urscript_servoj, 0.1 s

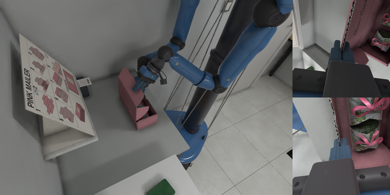R joints -22 -2 101 0 -99 -68, 397 -88 77, 0 0 -100, 100 1 0, 3. L joints -34 1 120 -20 -88 -61, 498 30 249, 62 0 -78, -78 -1 -62, 7. Torso joints 789. Base. Camera 772 572 875, -35 -56 -75, -89 45 8
servoj([-0.3825, -0.0405, 1.7613, -0.0014, -1.7212, -1.1945]) # right
rq_move(248) # right
servoj([-0.5886, 0.0222, 2.0917, -0.3554, -1.5325, -1.0697]) # left
rq_move(236) # left
set_torso([0.789])
set_base([0.000, 0.000, 0.0000])

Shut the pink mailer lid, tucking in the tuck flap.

servoj([-0.3817, -0.0399, 1.7610, 0.0010, -1.7230, -1.1983]) # right
rq_move(255) # right
servoj([-0.6484, -0.0810, 2.0888, -0.4872, -1.3209, -0.9563]) # left
rq_move(255) # left
set_base([0.000, 0.000, -0.0001])
